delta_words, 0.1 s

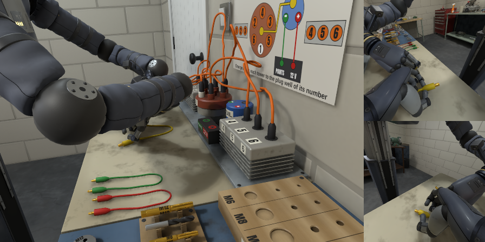R -178 295 635, -46 87 -20, -58 -12 80, 12, tips 18 28 107, 17 66 108, 7 43 74, -10 40 66, -22 39 60. L -195 305 744, -49 87 -3, -5 1 100, 2, tips 18 -34 106, 20 -58 108, 6 -45 63, -10 -43 55, -22 -41 51. Base. Camera 321, -2 37 93, 100 6 0

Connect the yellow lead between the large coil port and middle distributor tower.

R left 1 down 4 away 1 close 1t500500500i500500500m500500500r500500500l500500500 L right 0 close 2t501490495i501511494m500501500r500500500l501501501 B500500500
